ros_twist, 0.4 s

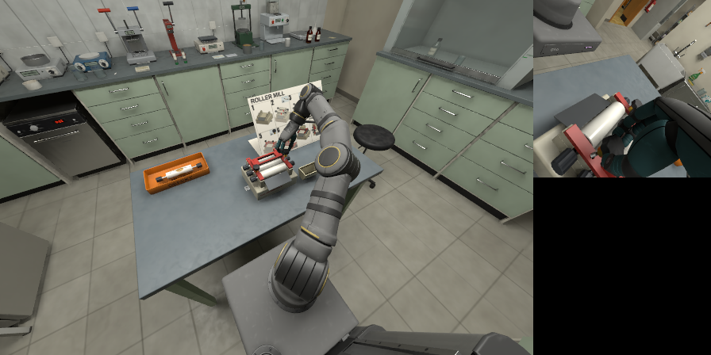R 449 -217 162, 1 0 -100, -14 99 0, 20, tips 14 23 104, 18 56 105, 3 55 104. Base. Head -29 50. Camera 7 120 642, 56 -32 -76, -49 -87 0

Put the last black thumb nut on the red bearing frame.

twist: {linear: {x: -0.001, y: 0.000, z: -0.002}, angular: {x: 0.00, y: 0.00, z: 0.00}}
gripper: {position: 0.006}
thumb: {thumb_x: 0.000, thumb_y: 0.000, thumb_z: 0.000}
index: {index_x: 0.000, index_y: 0.000, index_z: 0.000}
middle: {middle_x: 0.000, middle_y: 0.000, middle_z: 0.000}
cmd_vel: {linear: {x: 0.000, y: 0.000}, angular: {z: 0.000}}
head: {pan: 0.00, tilt: 0.00}
